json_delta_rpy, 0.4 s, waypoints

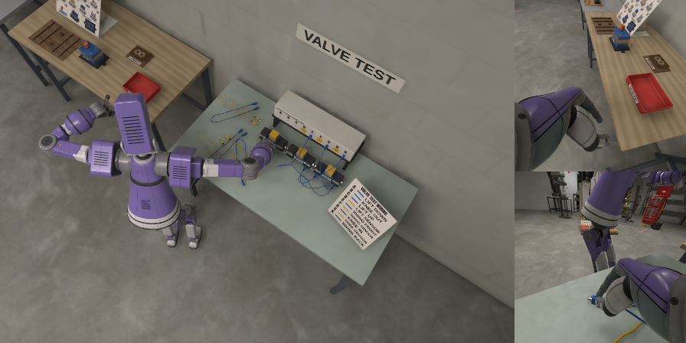R 182 -491 79, -43 -11 -90, -24 97 0, 0, tips 13 44 121, 16 59 125, 6 45 62, -11 43 56. L 420 300 244, 30 -54 -79, -38 -82 42, 13, tips 15 -27 124, 15 -67 125, 7 -43 74, -10 -40 66. Base. Camera -732 -589 2198, 41 2 -91, 11 -99 2

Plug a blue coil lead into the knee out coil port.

{"right": {"position": {"x": 30.9, "y": 8.4, "z": 7.4}, "thumb": {"thumb_x": -0.9, "thumb_y": -1.9, "thumb_z": 0.0}, "index": {"index_x": -0.8, "index_y": 3.1, "index_z": 0.1}, "middle": {"middle_x": 0.0, "middle_y": -0.7, "middle_z": 0.7}, "ring": {"ring_x": 0.0, "ring_y": 0.0, "ring_z": -0.1}}, "left": {"thumb": {"thumb_x": 0.1, "thumb_y": -0.3, "thumb_z": 0.1}, "index": {"index_x": 0.3, "index_y": -0.3, "index_z": 0.0}, "middle": {"middle_x": -0.1, "middle_y": -0.6, "middle_z": -0.2}, "ring": {"ring_x": 0.0, "ring_y": 0.0, "ring_z": 0.1}}, "base": {"forward": -0.1, "left": 0.2, "turn_left": 0.0}}
